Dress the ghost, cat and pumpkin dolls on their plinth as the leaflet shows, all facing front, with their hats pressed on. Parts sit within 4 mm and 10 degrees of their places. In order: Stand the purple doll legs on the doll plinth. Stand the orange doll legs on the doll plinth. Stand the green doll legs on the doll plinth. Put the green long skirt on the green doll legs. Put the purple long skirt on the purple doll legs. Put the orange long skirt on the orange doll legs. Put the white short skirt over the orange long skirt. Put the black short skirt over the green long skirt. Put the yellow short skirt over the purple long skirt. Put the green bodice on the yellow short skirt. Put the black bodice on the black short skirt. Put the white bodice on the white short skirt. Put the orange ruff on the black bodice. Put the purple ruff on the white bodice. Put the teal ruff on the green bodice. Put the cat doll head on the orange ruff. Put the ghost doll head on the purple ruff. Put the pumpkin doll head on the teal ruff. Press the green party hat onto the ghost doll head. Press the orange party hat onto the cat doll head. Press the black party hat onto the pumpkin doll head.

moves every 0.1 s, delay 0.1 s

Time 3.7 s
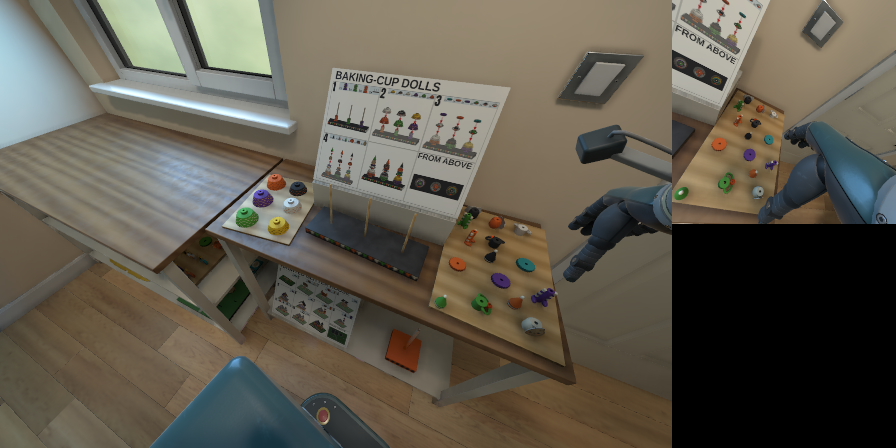C548 R591569300500600500565500576096t515488623i521606624m504606625r487607622l472604602e618552216 E536547

R514500484 B502518506
R514499484499501500500 B502518506
R515499483 B502518505
R515500483500501500500 B502518506
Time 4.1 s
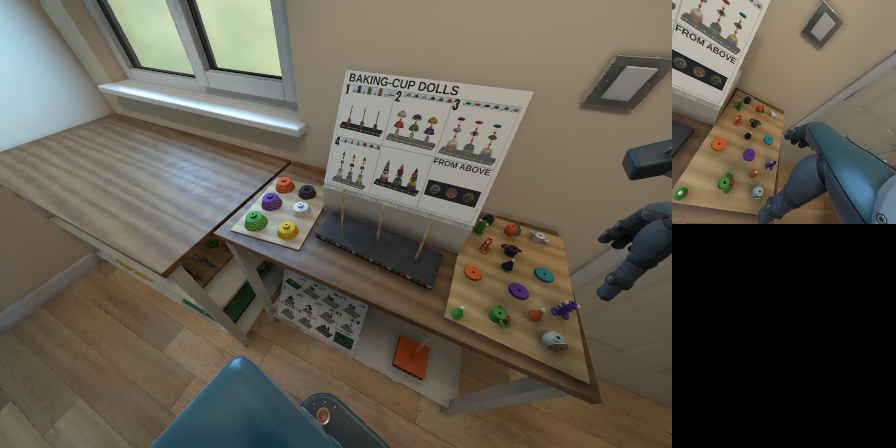C548 R598569293500600500567500574096t515488623i521606624m504606625r487607622l472604602e619553207 E536547

R514500484 B502518506
R513499484500502500500 B502518506
R513499484 B502518505
R514499483500501500500 B502517505
